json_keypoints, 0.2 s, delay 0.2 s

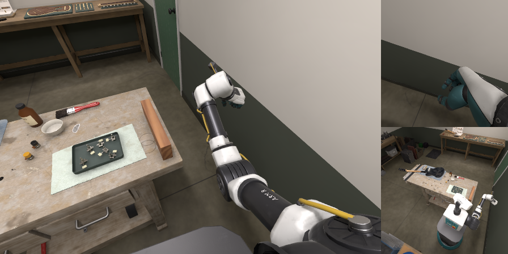R 594 -379 143, 35 1 -94, 3 -100 0, 7, tips 15 31 124, 16 63 125, 7 43 75, -10 40 66, -21 39 60. Base. Head -18 48. Camera 68 -32 661, 64 -20 -74, -31 -95 0
{"arm": {"points": [552.7, -379.6, 256.1, 593.9, -365.0, 143.5, 594.5, -392.0, 143.5], "thumb": [14.9, 30.9, 124.3], "index": [15.6, 62.6, 125.2], "middle": [6.6, 43.2, 74.7], "ring": [-9.5, 40.4, 66.5], "little": [-21.2, 39.0, 59.7]}, "base": [0.0, 0.0, 0.000], "head": [-0.312, 0.836]}

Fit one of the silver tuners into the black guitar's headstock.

{"arm": {"points": [552.6, -379.7, 255.9, 593.7, -365.3, 143.3, 594.4, -392.4, 143.3], "thumb": [15.1, 31.0, 124.5], "index": [15.5, 63.0, 125.2], "middle": [6.6, 43.1, 74.7], "ring": [-9.5, 40.4, 65.9], "little": [-21.0, 38.9, 59.0]}, "base": [-5.6, 111.0, 0.085]}
